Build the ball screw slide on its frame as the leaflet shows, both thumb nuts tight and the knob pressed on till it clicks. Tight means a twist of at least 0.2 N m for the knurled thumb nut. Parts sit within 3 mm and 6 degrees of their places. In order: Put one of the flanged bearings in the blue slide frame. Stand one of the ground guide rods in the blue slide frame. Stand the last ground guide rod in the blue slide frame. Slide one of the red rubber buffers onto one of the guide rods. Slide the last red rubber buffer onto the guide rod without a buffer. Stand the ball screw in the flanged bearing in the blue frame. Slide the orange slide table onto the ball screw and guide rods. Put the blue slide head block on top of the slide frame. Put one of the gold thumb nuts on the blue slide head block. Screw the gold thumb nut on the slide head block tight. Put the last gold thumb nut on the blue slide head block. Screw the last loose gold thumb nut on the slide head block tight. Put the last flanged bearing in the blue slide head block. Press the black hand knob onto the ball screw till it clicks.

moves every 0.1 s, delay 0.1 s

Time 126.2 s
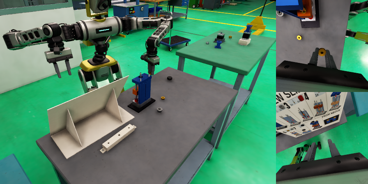C533 R409603448508599489419500441040e340570480 L522636518500600500446500584022e551566580

L492463459
L492465459
L493468458
L494476459
L495487463
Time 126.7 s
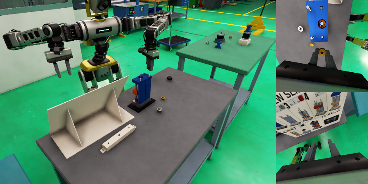C533 R409603448508599489419500441040e340569480 L518617495499600500446499584022e541559561

L497502475
L499512488
L500511496
hold
L500501500
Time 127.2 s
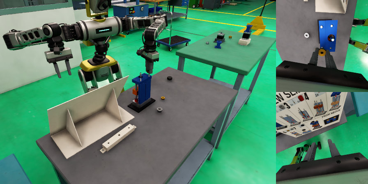C533 R409603448508599489419500441040e340569480 L516619486500600500446500584022e537561555

hold
hold
hold
L500502502
L501504503501500500500
L501507502
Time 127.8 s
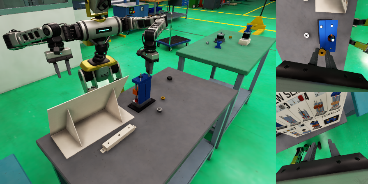C533 R409603448508599489419500441040e340569480 L517620487500600500446500584022e538561556

L500509501
L500507500
hold
hold
hold
L500502500500508500500
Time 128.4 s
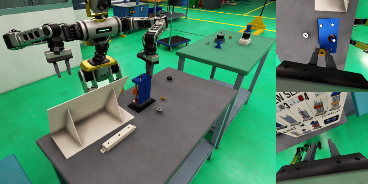C533 R409603448508599489419500441040e340569480 L517622487500600501446499584022e538563556

L500504501500517500500
L500504501500526500500
L501501501500534500500
L501501501500544500500
L501502501500552500500
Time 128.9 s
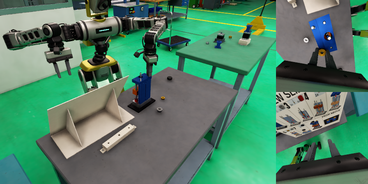C533 R408603448508599489419500441040e340569480 L517623487500600500488500599022e538564556

L501502501500556500500
L501502501500557500500
L501502502500556500500e501500501
L501502502500556500500
L501502502500557500500
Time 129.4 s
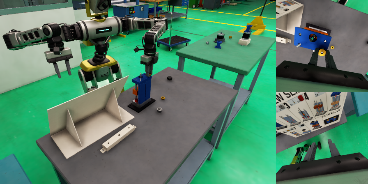C533 R408603448508599489419500441040e340569480 L517623487500600500578500562022e538565556

L501502502500557500500
L501502503500556500500
L501502503500556500500
L501502503501557500500
L501502503501557500500
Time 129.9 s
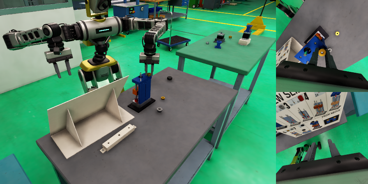C533 R408603448508599489419500441040e340569480 L517623487500600499593500464022e539567556

L501502503501557500500
L501502503501556500500
L501502502501556500500
L501502502501557500500
L502502502500557500500
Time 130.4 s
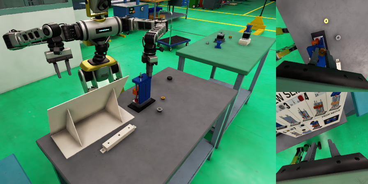C533 R408603448508599489419500441040e340569480 L517623487500600499516500401022e539569556

L502502502500557499500e501498502
L502502502500556499500
L502502502500556500500
L502502502501557500500
L502502502500557500500
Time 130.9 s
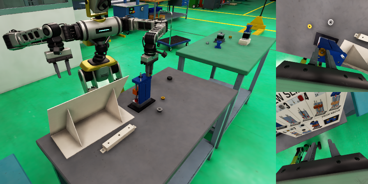C533 R408603448508599489419500441040e340570480 L517623487499600500423499437022e539569556

L502502502500556500500
L502502502500552500500
L502502502500533500500
L502502502501513499500
hold
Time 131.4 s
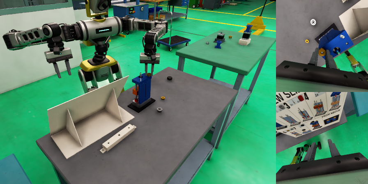C533 R408603448508599489419500441040e340570480 L517623487499600500401499513022e539570556

hold
L501502502500492500515
L501503502500481500511
L501502501500463500500
L500500499501448500500
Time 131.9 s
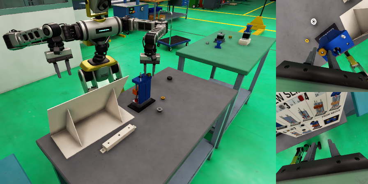C533 R409603448508599489419500441040e340570480 L517624487499600500400499495033e539570556

L500499499501441500500
L500499500500440499500
L500500500500440499500e500494501
L500500500500439500500
L500500500500439500500
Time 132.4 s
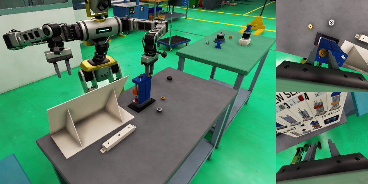C533 R409603448508599489419500441040e340569480 L517624487500600500458500409033e539568556

L500500500500440500500
L500500500500440500500
L500500501500439500500
L500500501500439500500
L500500500500439500500
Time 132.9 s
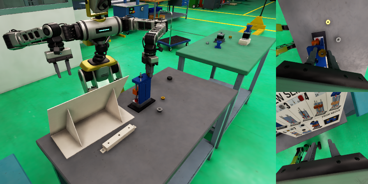C533 R409603448508599489419500441040e340569480 L517624488500600500563500423033e539568556

L500500500500440500500
L500500499500440499500
L500500500500439499500e499493500
L500500500500439500500
L500500500500440500500
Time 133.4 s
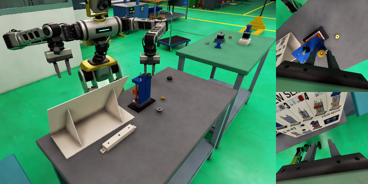C533 R409603448508599489419500441040e340569480 L517624488501600500597499523033e539566556

L501500500500440500500
L500500500500439500500
L500501500500439500500
L500501500500440500500
L500500500500440500500
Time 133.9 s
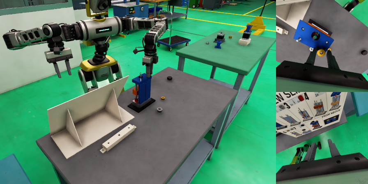C533 R409603448508599489419500441040e340569480 L517624487500600500522500598033e539565556

L500500500500439500500
L500500500500443500500
L500500500501464500500
hold
L500500500500498500500
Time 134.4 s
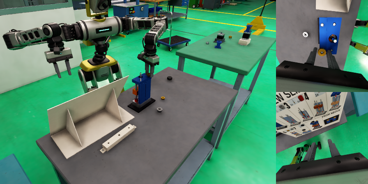C533 R409603448508599489419500441040e340569480 L517624487500600501439499579033e538564556

hold
hold
L500500500500508500479
L500499500500518500500
L500500500500534500500
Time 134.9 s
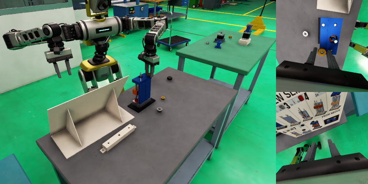C533 R409603448508599489419500441040e340569480 L517624487500600500445500584023e538564556

L499500501500548500500
L499499501500555500500
L499499501500557500500e500500500
L499500502500557500500
L499500502500556500500
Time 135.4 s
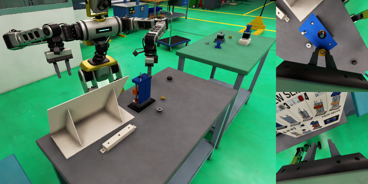C533 R409604448508599489419500441040e340569480 L517624487500600500532500595023e538565556

L499500503501556500500
L499500503501556500500
L499500503501557500500
L500500503501557500500
L500499504501556500500
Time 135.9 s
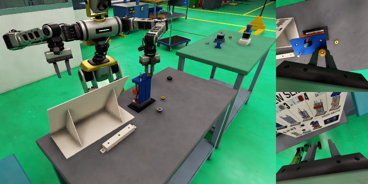C533 R409603447508599489419500441040e340569480 L517624486500600500598500521022e539567556

L501499504501556500500
L501499504501556500500
L502499504501556500500
L502499504501556500500
L503500504500556500500e502498503
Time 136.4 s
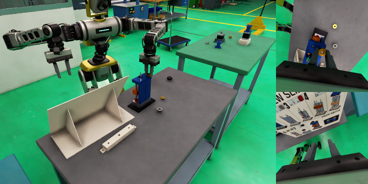C533 R408604448508599489419500441040e340569480 L516624487500600500568500427022e539569556

L503500504500556500500
L504500503500556499500
L504500503500556499500
L504500502500556499500
L504500502500556499500
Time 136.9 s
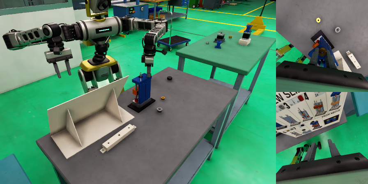C533 R408604448508599489419500441040e340569480 L516624487499600500472500404022e539569556

L504500501500556499500
L503500501500556499500
L503500501500555500500
L502500500500556500500
L502500500499552500500
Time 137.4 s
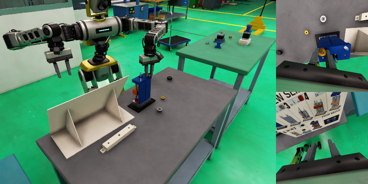C533 R409603448508599489419500441040e340569480 L517624487499600501403499474022e539570556

L502500500499533500500
L501500500500512500500
L501500500500502500500
hold
L501500500500499500515
